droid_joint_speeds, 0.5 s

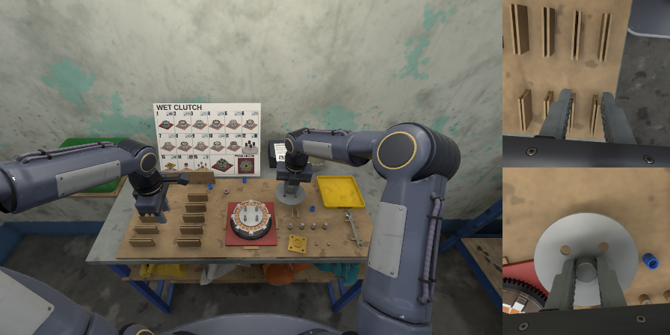R joints -3 48 8 81 -31 58 34, 554 -148 88, 1 0 -100, -12 -99 0, 21. L joints 32 21 40 109 -38 63 -63, 413 244 164, 0 0 -100, -100 1 0, 30. Torso joints 587. Base. Camera 54 -1 722, 70 -1 -72, -1 -100 0

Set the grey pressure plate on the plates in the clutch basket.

[-0.43, -0.15, 0.08, 0.27, 0.05, 0.06, 0.34, 0.91, 0.00, 0.00, 0.00, 0.00, 0.00, 0.00, 0.00, 0.73, 0.000, 0.000, 0.000, 0.000]
